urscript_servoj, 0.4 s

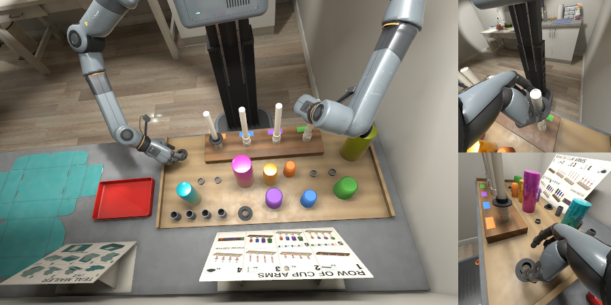R joints 1 64 -43 80 -56 42 116, 383 -278 68, -31 30 -90, 76 64 -5, 32, tips 17 13 124, 26 79 125, 6 43 74, -13 40 66. L joints 74 64 -101 85 -59 90 76, 394 249 250, -24 39 -89, 77 64 7, 14, tips 16 -26 123, 25 -67 125, 6 -45 64, -13 -42 57. Torso joints 820. Base. Camera 848 23 948, -44 -9 -89, 8 99 -14
servoj([0.0253, 1.1162, -0.7574, 1.3937, -0.9841, 0.7275, 2.0225]) # right
rq_move(170) # right
set_thumb([0.017, 0.013, 0.124]) # right
set_index([0.026, 0.079, 0.125]) # right
set_middle([0.006, 0.043, 0.074]) # right
set_ring([-0.013, 0.040, 0.066]) # right
servoj([1.2845, 1.1092, -1.7590, 1.4864, -1.0340, 1.5664, 1.3319]) # left
rq_move(218) # left
set_thumb([0.016, -0.026, 0.123]) # left
set_index([0.025, -0.067, 0.125]) # left
set_middle([0.006, -0.045, 0.064]) # left
set_ring([-0.013, -0.042, 0.057]) # left
set_torso([0.820])
set_base([0.000, 0.000, 0.0000])

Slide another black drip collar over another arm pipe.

servoj([0.0304, 1.1058, -0.7597, 1.3765, -0.9816, 0.7341, 2.0143]) # right
set_thumb([0.016, 0.013, 0.124]) # right
set_middle([0.006, 0.043, 0.075]) # right
servoj([1.1994, 1.0406, -1.7849, 1.3927, -1.0454, 1.4531, 1.2400]) # left
rq_move(254) # left
set_thumb([0.019, -0.038, 0.121]) # left
set_index([0.024, -0.055, 0.122]) # left
set_ring([-0.013, -0.041, 0.057]) # left
set_torso([0.822])
